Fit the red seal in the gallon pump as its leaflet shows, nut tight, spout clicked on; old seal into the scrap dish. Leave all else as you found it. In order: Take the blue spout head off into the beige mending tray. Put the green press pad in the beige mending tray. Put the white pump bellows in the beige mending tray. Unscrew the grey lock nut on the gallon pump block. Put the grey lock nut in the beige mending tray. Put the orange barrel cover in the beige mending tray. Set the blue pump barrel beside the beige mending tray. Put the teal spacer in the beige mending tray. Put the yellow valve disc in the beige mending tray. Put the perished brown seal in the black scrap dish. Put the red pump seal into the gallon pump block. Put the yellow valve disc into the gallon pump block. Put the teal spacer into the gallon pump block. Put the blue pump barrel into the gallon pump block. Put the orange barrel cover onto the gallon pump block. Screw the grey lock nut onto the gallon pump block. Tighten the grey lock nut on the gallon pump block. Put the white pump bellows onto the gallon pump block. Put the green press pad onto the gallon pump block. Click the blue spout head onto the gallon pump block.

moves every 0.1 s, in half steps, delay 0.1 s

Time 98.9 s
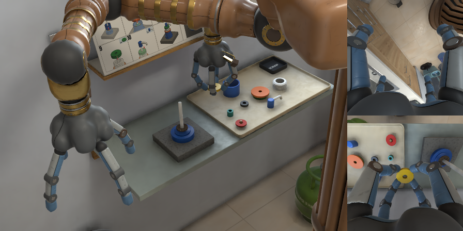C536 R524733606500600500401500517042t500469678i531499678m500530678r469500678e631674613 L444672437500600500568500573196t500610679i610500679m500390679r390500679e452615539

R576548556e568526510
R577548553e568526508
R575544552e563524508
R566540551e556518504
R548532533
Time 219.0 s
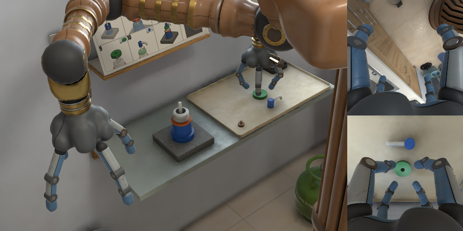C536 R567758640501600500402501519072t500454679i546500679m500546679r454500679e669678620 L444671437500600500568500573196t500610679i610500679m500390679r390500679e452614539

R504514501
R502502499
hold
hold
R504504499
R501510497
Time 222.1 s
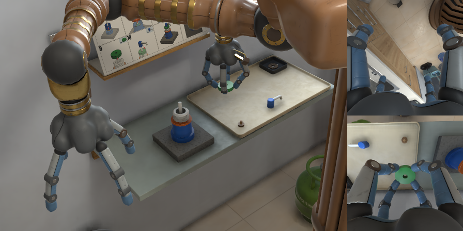C536 R527731608501600500402501519051t500465678i535500678m501536678r465500678e631666617 L444672437500600500568500573196t500610679i610500679m500390679r390500679e452615539

R432450442e421468474
R429456440e421468468
R427462439e419470462
R426468437e417472457
R424480438e419474448
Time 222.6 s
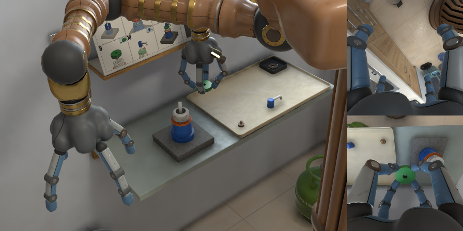C536 R507720591502600500402502519051t500465678i535500678m501536678r465500678e609657608 L444672437500600500568500573196t500610679i610500679m500390679r390500679e452615539

R424490438e421476441
R432494444
R446498456
R471508474
R490516488
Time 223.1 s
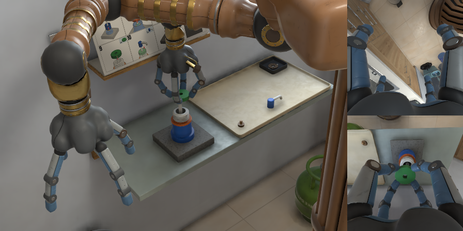C536 R490720578502600500402502519051t500465678i535500678m501536678r465500678e592653594 L444672437500600500568500573196t500610679i610500679m500390679r390500679e452614540

hold
R504502501
hold
hold
R503502497
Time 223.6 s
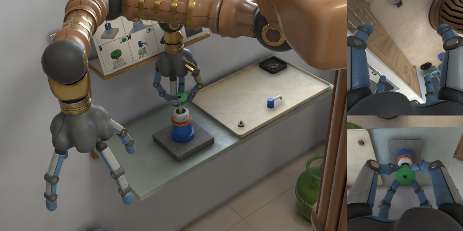C536 R489721578501600500402501519051t500465678i535500678m501536678r465500678e593654594 L444672437500600500568500573196t500610679i610500679m500390679r390500679e452614540

R503506497
R504510499
R504512501
R504508499
hold
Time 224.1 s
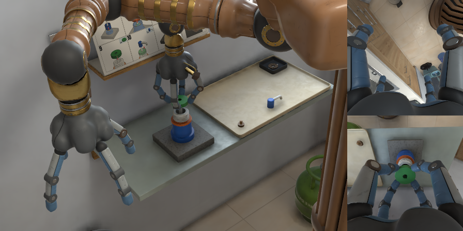C536 R490724578501600500402501519051t500465678i535500678m501536678r465500678e593655594 L444672437500600500568500573196t500610679i610500679m500390679r390500679e452614540

hold
R503506497
R504514499
R502524499
R501528497
R503524497
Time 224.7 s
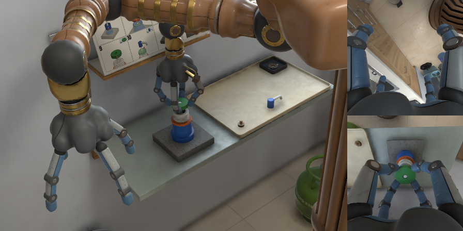C536 R490729578501600500402501519051t500465678i535500678m501536678r465500678e593658592 L444672437500600500568500573196t500610679i610500679m500390679r390500679e452614540

R504516499t500505498i492501497m499492498r508500497
Rt500502499i497500499m500497499r503500499
R504502499t500499500i501500500m500501500r499500500
Rt500499500i501500500r499500500
Rt500498500i502500500m500502500r498500500
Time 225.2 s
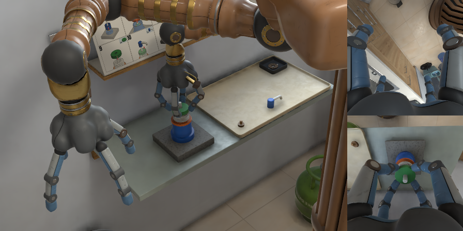C536 R490732578501600500402501519054t500464678i537500678m500537678r463500678e593659592 L444672437500600500568500573196t500610679i610500679m500390679r390500679e452614540

Rt500498500i502500500m500502500r498500500
Rt500494500i506500500m500506500r494500500
Rt500492500i508500500m500507500r493500500
Rr494500500
hold
R501496497r498500500
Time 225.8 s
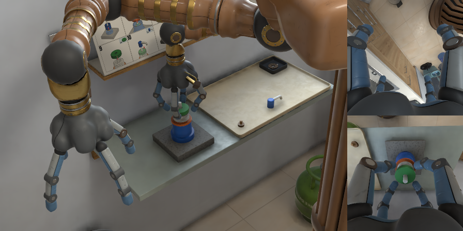C536 R490732578501600500402501519071t500455678i545500678m500545678r455500678e593659592 L444672437500600500568500573196t500610679i610500679m500390679r390500679e452614540

R501484497e493484498
R504466499
R509442503
R521430506t500501500i499500500m500499500r501500500
R546446519i497500499m500497499r503500499
